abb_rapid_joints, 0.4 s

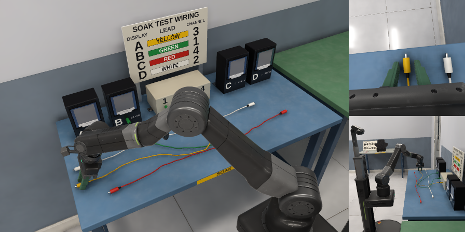R joints -52 55 53 19 51 -44, 518 570 15, 3 45 -89, 100 -7 0, 30. Torso joints 380. Base. Camera -248 545 881, 69 -33 -65, -47 -88 -5
MoveAbsJ [-51.6,55.5,52.6,19.3,50.8,-43.8], vmax, fine, tool0;
g_MoveTo 30.3;
Set_torso [380.0];
Set_base [0.0,0.0,0.0];

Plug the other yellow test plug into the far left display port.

g_MoveTo 0.2;
Set_base [0.2,0.0,0.0];
